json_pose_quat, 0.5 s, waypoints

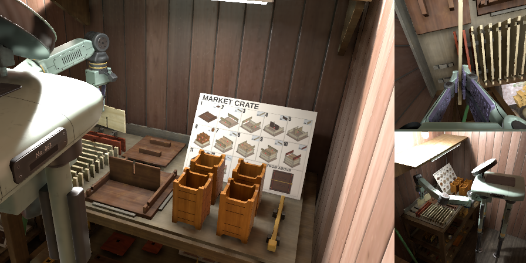R 775 114 191, 0 0 -100, -94 34 0, 5. Base. Camera -379 -470 663, 90 15 -41, 19 -98 6
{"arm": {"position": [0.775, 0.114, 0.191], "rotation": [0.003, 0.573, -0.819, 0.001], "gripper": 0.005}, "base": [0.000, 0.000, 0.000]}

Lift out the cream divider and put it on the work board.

{"arm": {"position": [0.868, 0.149, 0.155], "rotation": [-0.002, 0.649, -0.761, 0.000], "gripper": 0.000}}
